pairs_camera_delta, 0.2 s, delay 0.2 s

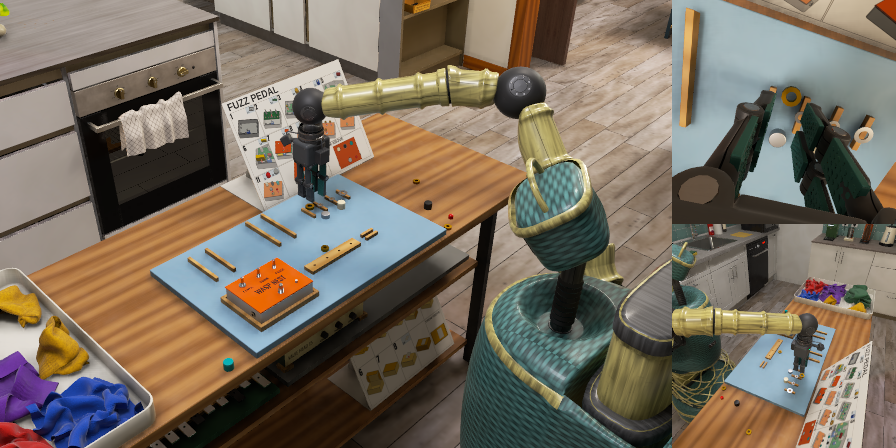R -61 -88 1893, 0 83 56, 70 -40 59, 28. Base. Camera 1080, 0 -83 -57

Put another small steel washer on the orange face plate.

position x=+9 y=-4 z=+25 rotation rx=+0.4 ry=+0.2 rz=-0.2 | base forward=+0 left=+0 turn_left=+0.0
